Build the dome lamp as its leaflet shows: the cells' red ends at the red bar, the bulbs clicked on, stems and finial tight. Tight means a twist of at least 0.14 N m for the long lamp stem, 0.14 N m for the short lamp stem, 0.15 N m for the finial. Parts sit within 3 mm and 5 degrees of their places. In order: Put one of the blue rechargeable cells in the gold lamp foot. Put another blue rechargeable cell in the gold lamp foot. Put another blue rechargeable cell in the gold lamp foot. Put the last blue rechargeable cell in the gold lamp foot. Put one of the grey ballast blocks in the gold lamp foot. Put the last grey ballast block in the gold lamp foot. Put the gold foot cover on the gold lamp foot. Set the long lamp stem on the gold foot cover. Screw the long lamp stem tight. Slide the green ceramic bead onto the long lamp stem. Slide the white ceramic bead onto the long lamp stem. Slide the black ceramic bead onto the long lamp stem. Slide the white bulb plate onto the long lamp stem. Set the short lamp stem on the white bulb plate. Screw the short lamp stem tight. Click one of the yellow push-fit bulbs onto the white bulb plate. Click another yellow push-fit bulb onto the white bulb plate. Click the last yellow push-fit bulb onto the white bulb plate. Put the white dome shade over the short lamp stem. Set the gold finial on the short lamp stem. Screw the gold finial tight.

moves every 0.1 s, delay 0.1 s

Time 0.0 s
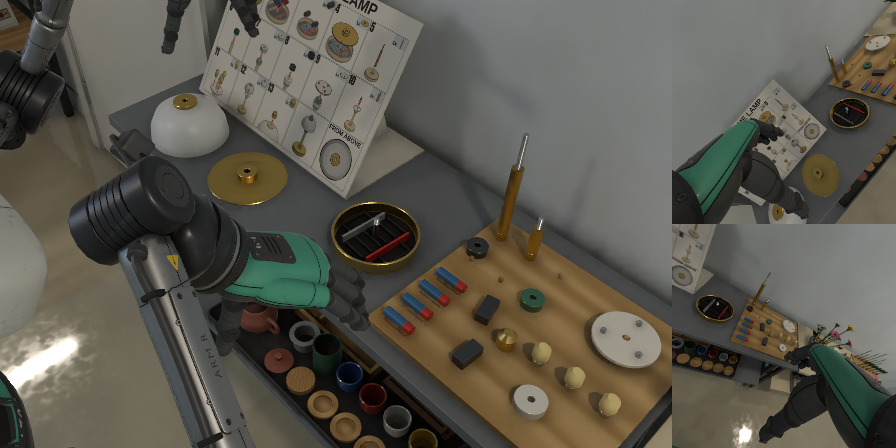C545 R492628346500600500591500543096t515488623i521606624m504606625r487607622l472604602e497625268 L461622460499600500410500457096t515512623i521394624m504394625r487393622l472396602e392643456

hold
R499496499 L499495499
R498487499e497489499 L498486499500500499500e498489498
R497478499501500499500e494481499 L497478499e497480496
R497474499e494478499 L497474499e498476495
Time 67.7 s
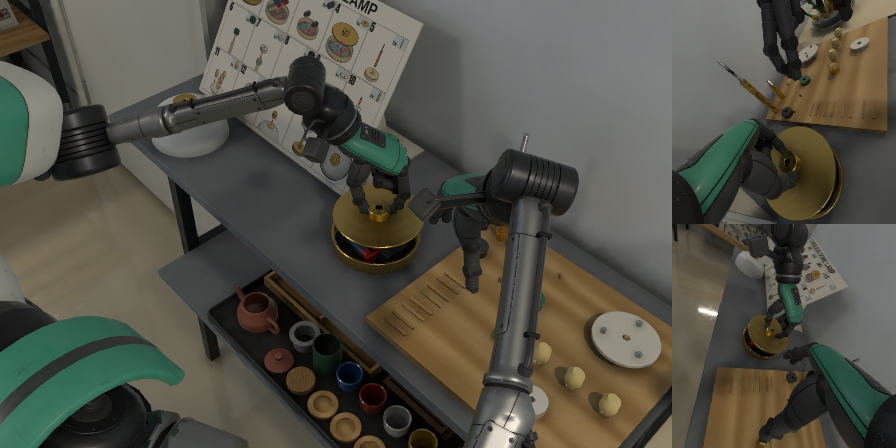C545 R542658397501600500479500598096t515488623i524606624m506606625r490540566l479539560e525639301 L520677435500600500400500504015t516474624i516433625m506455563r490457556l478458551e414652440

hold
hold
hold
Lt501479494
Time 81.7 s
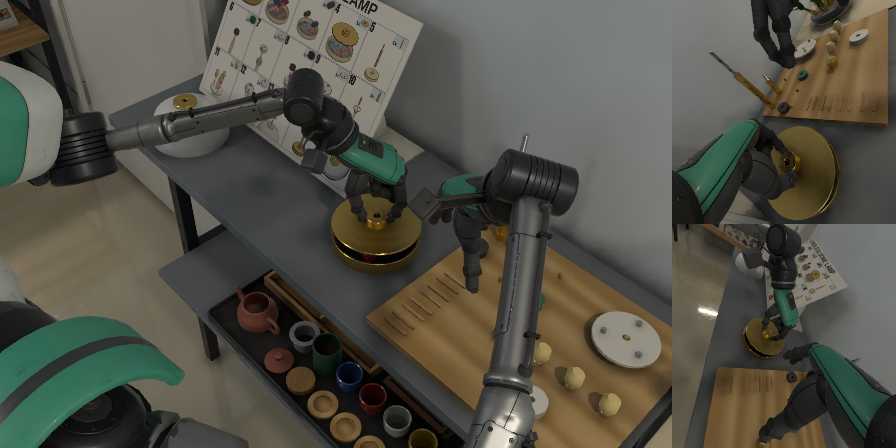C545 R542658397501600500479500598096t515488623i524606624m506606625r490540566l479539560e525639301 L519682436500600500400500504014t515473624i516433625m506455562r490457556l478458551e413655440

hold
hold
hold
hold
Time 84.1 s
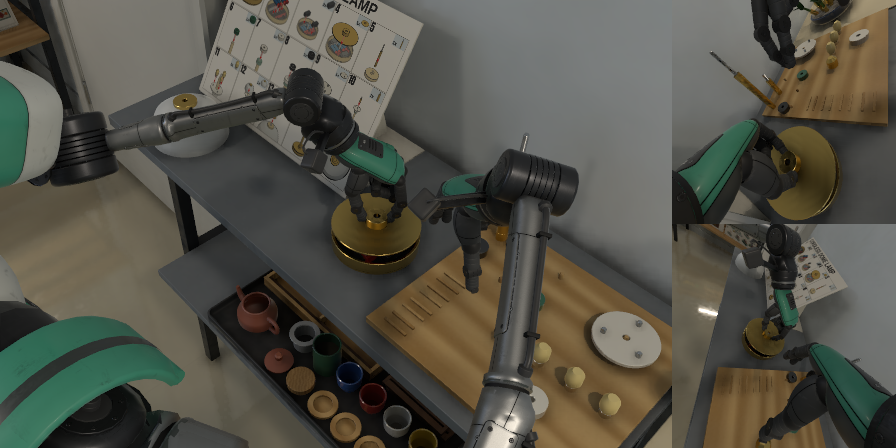C545 R542658397501600500479500598096t515488623i524606624m506606625r490540566l479539560e525639301 L519682436500600500400500504014t516473624i516433625m506455562r490457556l478458551e413655440

hold
hold
hold
hold
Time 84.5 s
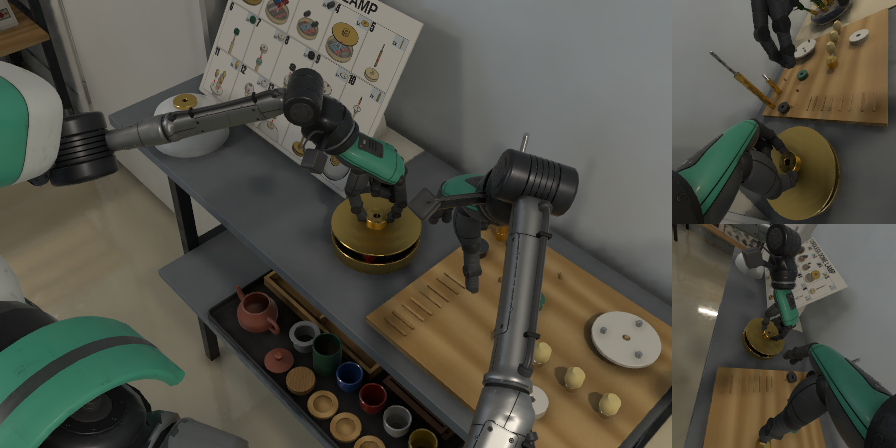C545 R542658397501600500479500598096t515488623i524606624m506606625r490540566l479539560e525639301 L519682436500600500400500504014t516473624i516433625m506455562r490457556l478458551e413655440

hold
hold
hold
hold
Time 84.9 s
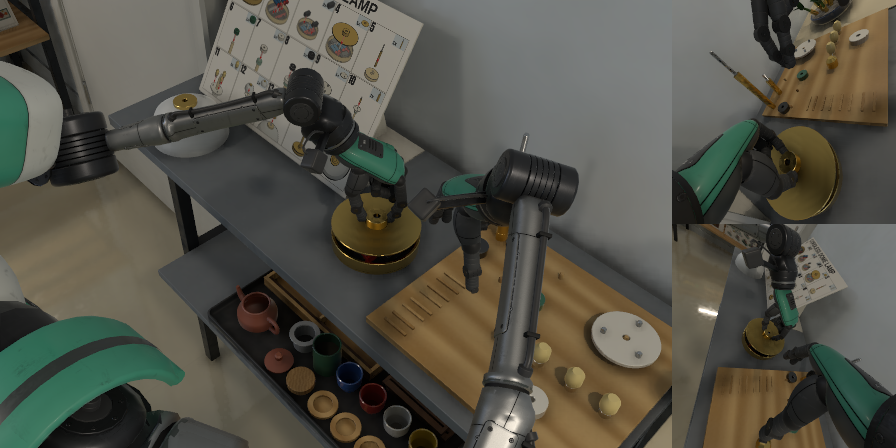C545 R542658397501600500479500598096t515488623i524606624m506606625r490540566l479539560e525639301 L519682436500600500400500504014t516473624i516433625m506455562r490457556l478458551e413655440

hold
hold
hold
hold
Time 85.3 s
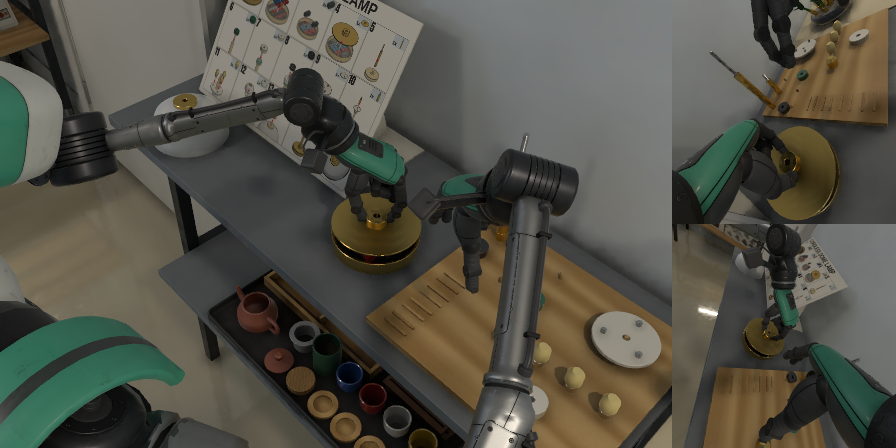C545 R542658397501600500479500598096t515488623i524606624m506606625r490540566l479539560e525639301 L519682436500600500400500504014t516473624i516433625m506455562r490457556l478458551e413655440

hold
hold
hold
hold
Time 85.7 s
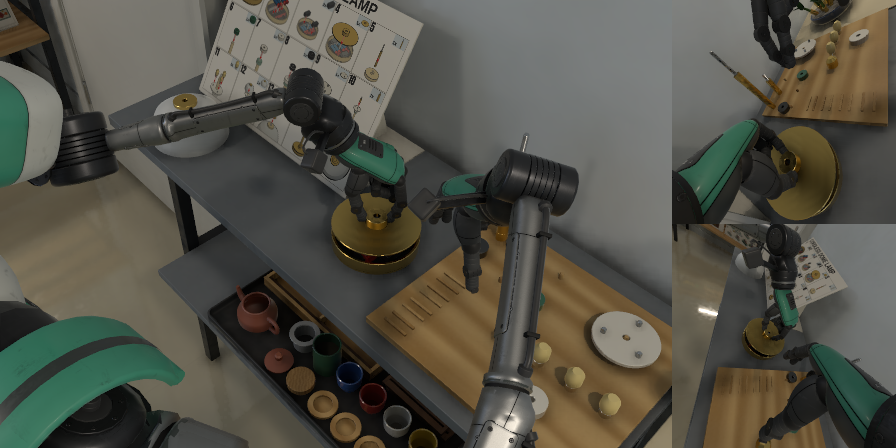C545 R542658397501600500479500598096t515488623i524606624m506606625r490540566l479539560e525639301 L519682436500600500400500504014t516473624i516433625m506455562r490457556l478458551e413655440

hold
hold
hold
hold
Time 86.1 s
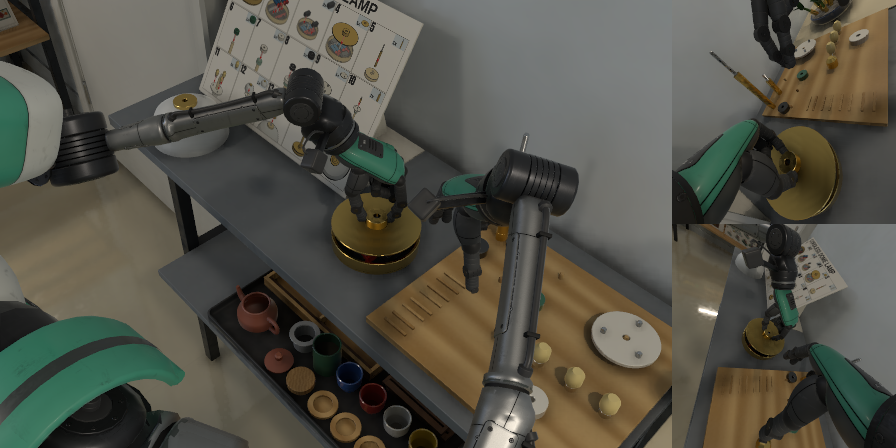C545 R542658397501600500479500598096t515488623i524606624m506606625r490540566l479539560e525639301 L519682436500600500400500504014t516473624i516433625m506455562r490457556l478458551e413655440

hold
hold
hold
hold
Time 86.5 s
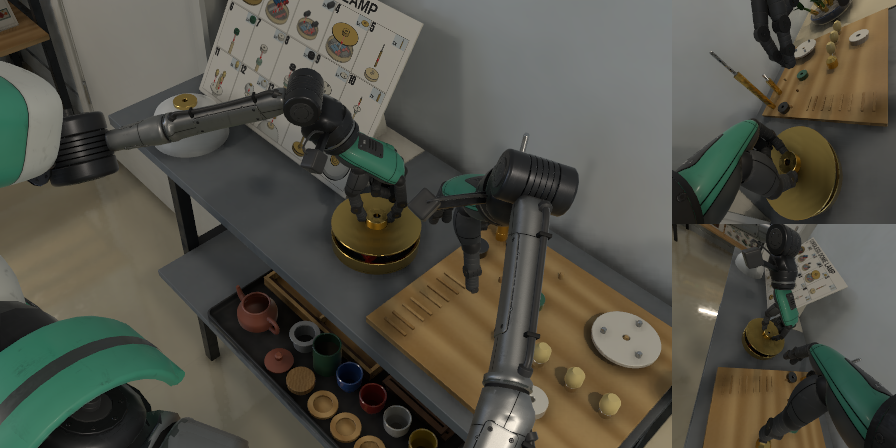C545 R542658397501600500479500598096t515488623i524606624m506606625r490540566l479539560e525639301 L519682436500600500400500504014t516473624i516433625m506455562r490457556l478458551e413655440

hold
hold
hold
hold
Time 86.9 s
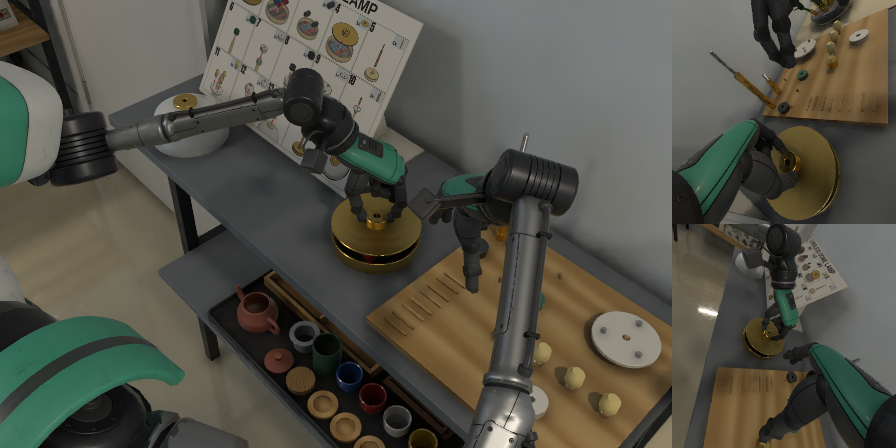C545 R542658397501600500479500598096t515488623i524606624m506606625r490540566l479539560e525639301 L519682436500600500400500504014t516473624i516433625m506455562r490457556l478458551e413655440

Lt501480494
hold
hold
hold
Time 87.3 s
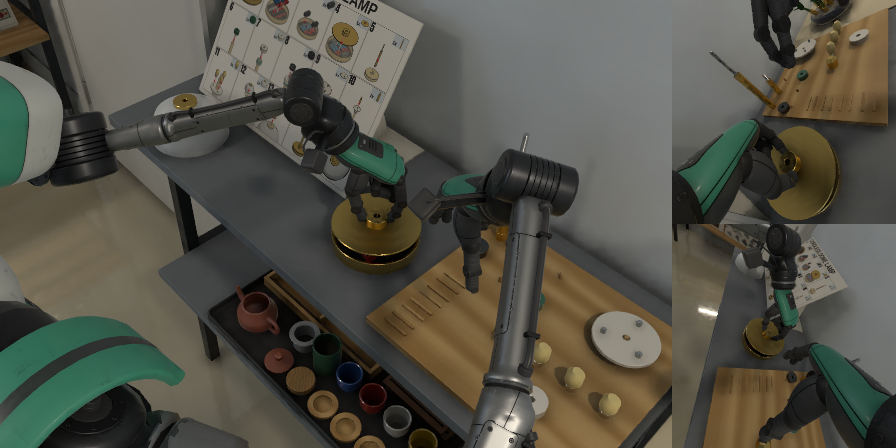C545 R542658397501600500479500598096t515488623i524606624m506606625r490540566l479539560e525639301 L519682436500600500400500504014t516473624i516433625m506455562r490457556l478458551e413655440

hold
hold
hold
hold
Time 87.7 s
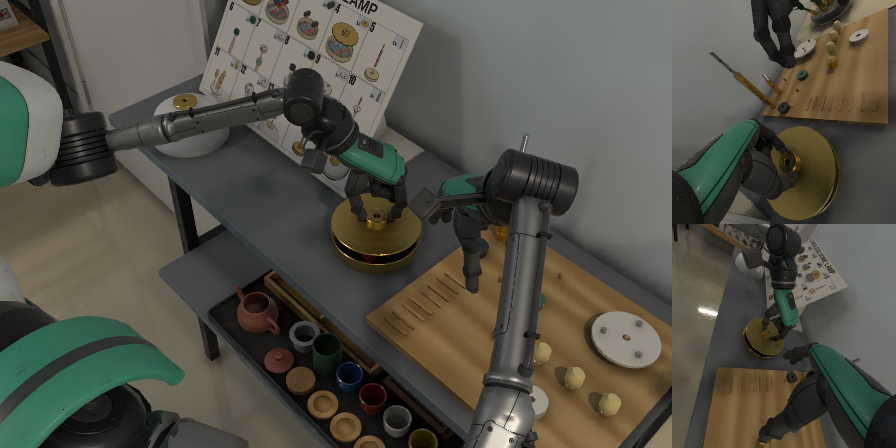C545 R542658397501600500479500598096t515488623i524606624m506606625r490540566l479539560e525639301 L519682436500600500400500504014t516473624i516433625m506455562r490457556l478458551e413655440

hold
hold
hold
hold
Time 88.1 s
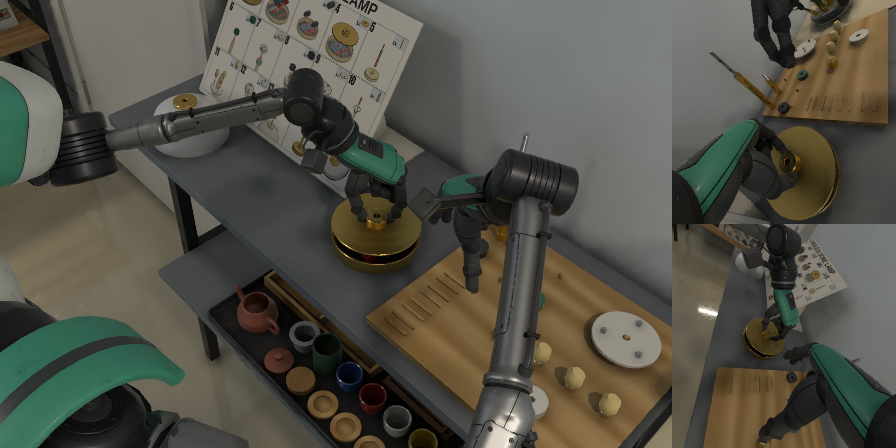C545 R542658397501600500479500598096t515488623i524606624m506606625r490540566l479539560e525639301 L519682436500600500400500504014t516473624i516433625m506455562r490457556l478458551e413655440

hold
hold
hold
hold
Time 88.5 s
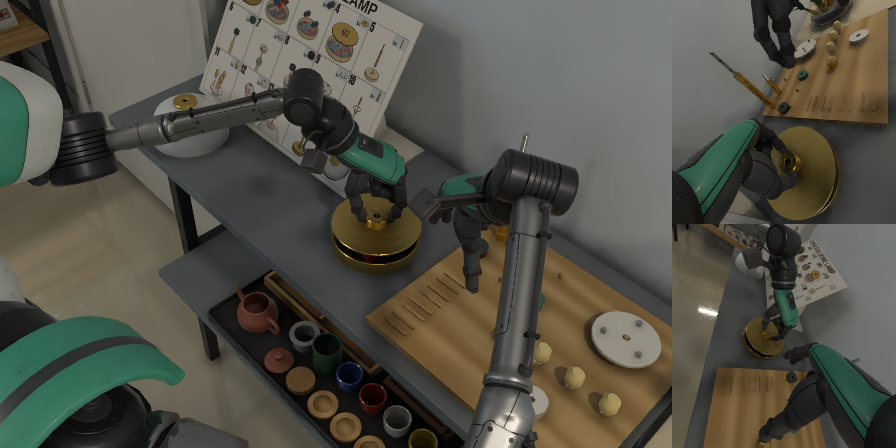C545 R542658397501600500479500598096t515488623i524606624m506606625r490540566l479539560e525639301 L519682436500600500400500504014t516473624i516433625m506455562r490457556l478458551e413655440

hold
hold
hold
hold
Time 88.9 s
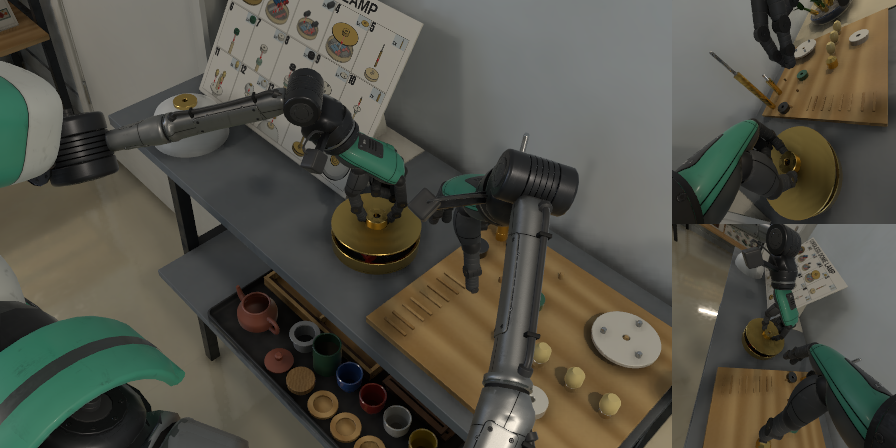C545 R542658397501600500479500598096t515488623i524606624m506606625r490540566l479539560e525639301 L519682436500600500400500504014t516473624i516433625m506455562r490457556l478458551e413655440

hold
hold
hold
hold
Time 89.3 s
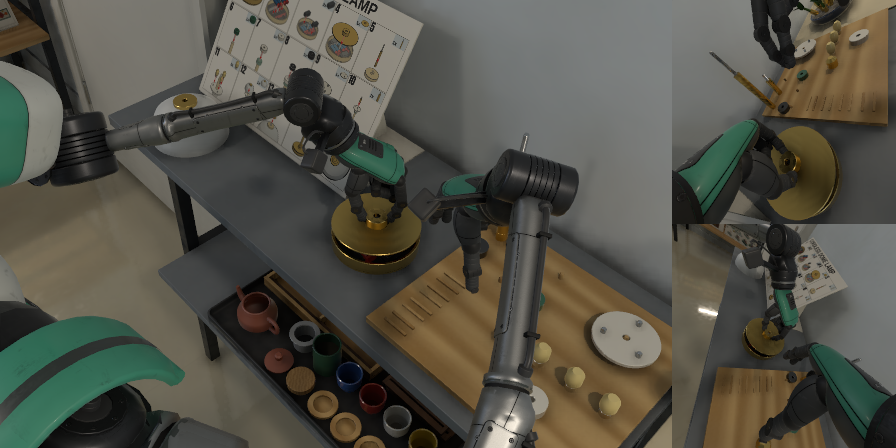C545 R542658397501600500479500598096t515488623i524606624m506606625r490540566l479539560e525639301 L519682436500600500400500504014t516473624i516433625m506455562r490457556l478458551e413655440

hold
hold
hold
hold
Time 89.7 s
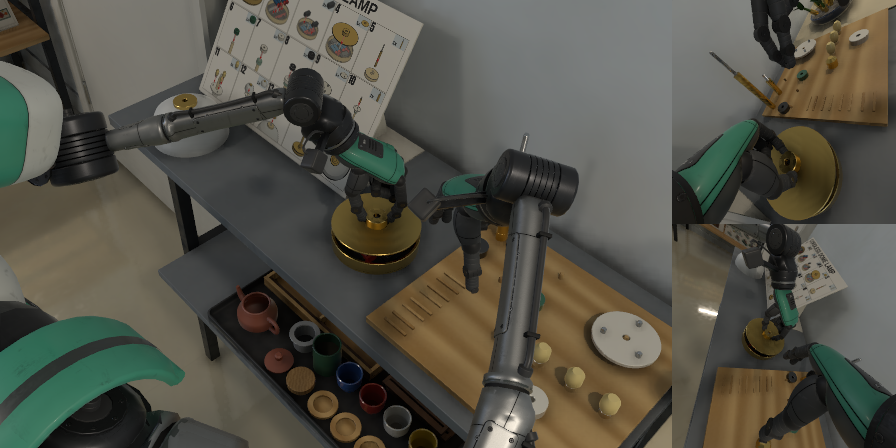C545 R542658397501600500479500598096t515488623i524606624m506606625r490540566l479539560e525639301 L519682436500600500400500504014t516473624i516433625m506455562r490457556l478458551e413655440

hold
hold
hold
hold
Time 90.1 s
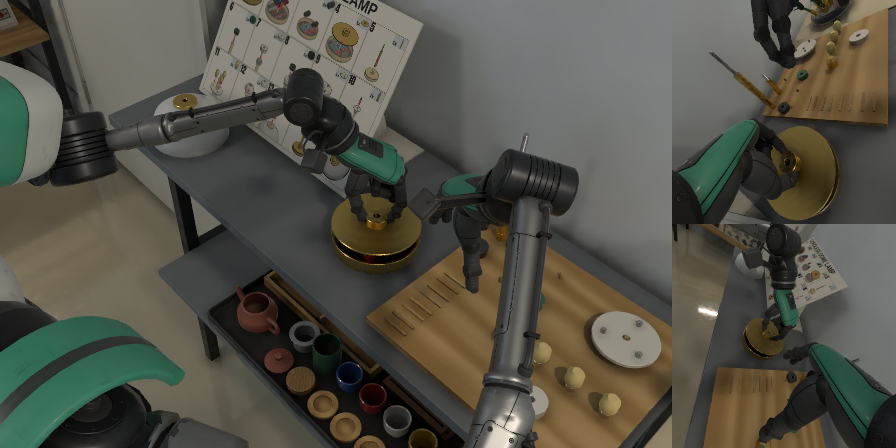C545 R542658397501600500479500598096t515488623i524606624m506606625r490540566l479539560e525639301 L519682436500600500400500504014t516473624i516433625m506455562r490457556l478458551e413655440

hold
hold
hold
hold
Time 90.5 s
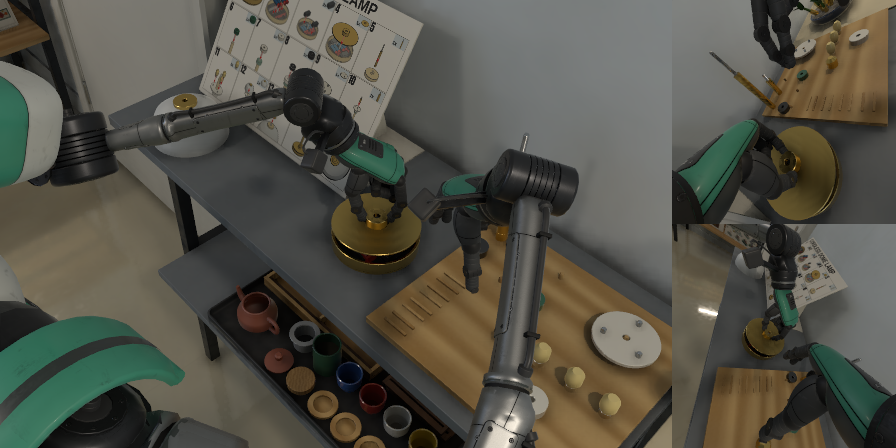C545 R542658397501600500479500598096t515488623i524606624m506606625r490540566l479539560e525639301 L519682436500600500400500504014t516473624i516433625m506455562r490457556l478458551e413655440

hold
hold
hold
hold
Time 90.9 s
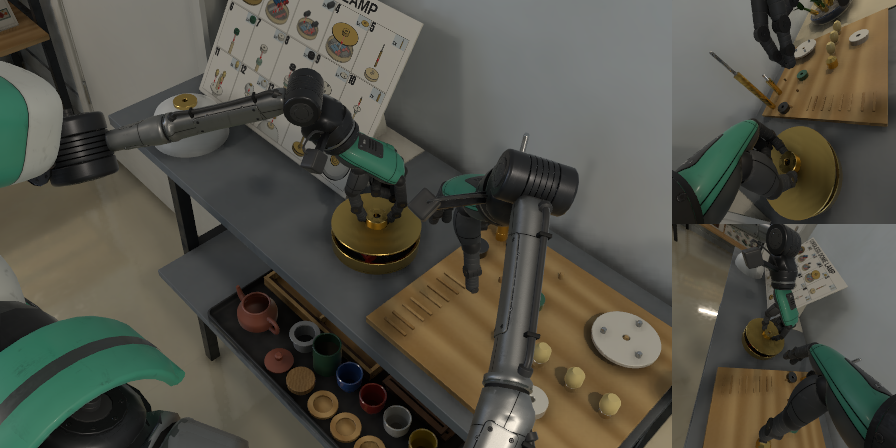C545 R542658397501600500479500598096t515488623i524606624m506606625r490540566l479539560e525639301 L519682436500600500400500504014t516473624i516433625m506455562r490457556l478458551e413655440

hold
L500500500
L500502500
L500504500
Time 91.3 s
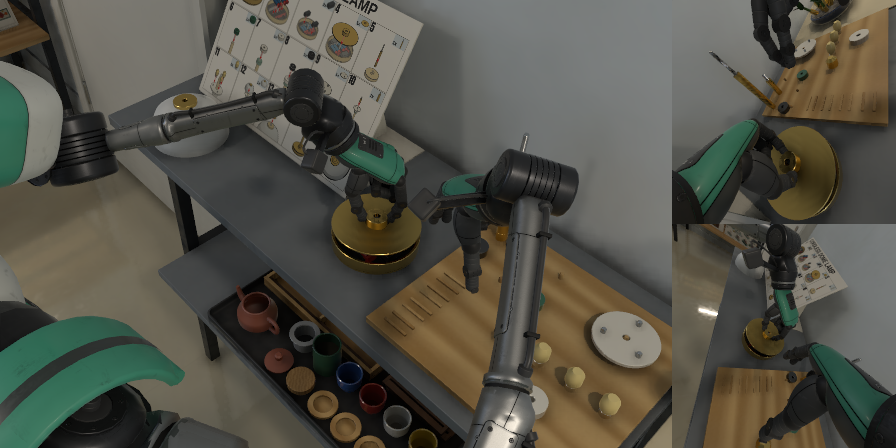C545 R542658397501600500479500598096t515488623i524606624m506606625r490540566l479539560e525639301 L519682436500600500400500504014t516473624i516433625m506455562r490457556l478458551e413655440

L500505500
L500505500
L499505500
L499505500
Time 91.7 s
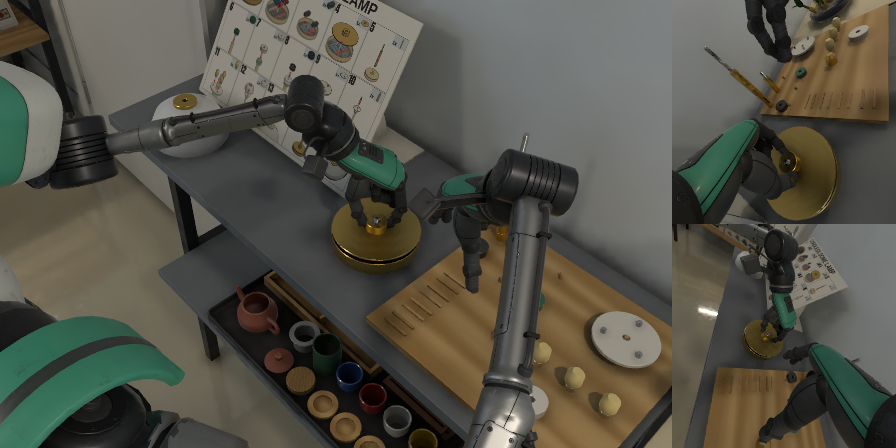C545 R542658397501600500479500598096t515488623i524606624m506606625r490540566l479539560e525639301 L519685436500600500400500504014t516474624i516433625m506455562r490457556l478458551e413656440

L500504500
hold
hold
hold
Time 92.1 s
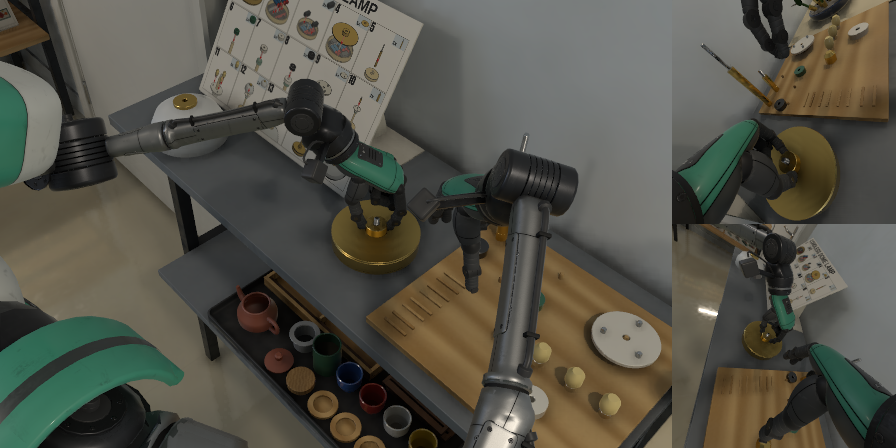C545 R541658397501600500479500598096t515488623i524606624m506606625r490540566l479539560e525639301 L519686436500600500400500504014t516474624i516433625m506455562r490457556l478458551e413656439

Lt503480494
hold
hold
hold
